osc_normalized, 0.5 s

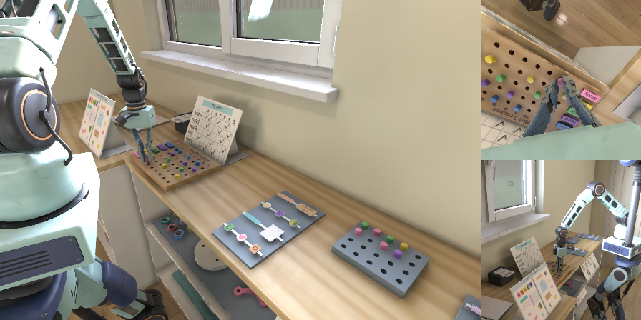R 219 485 820, 0 1 -100, -89 46 0, 14. Base. Camera 204 -481 1281, 33 82 -48, 92 -38 -2

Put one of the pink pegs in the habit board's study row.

[0.000, -0.001, -0.099, 0.000, 0.000, 0.000, 0.88, 0.000, 0.000, 0.000]
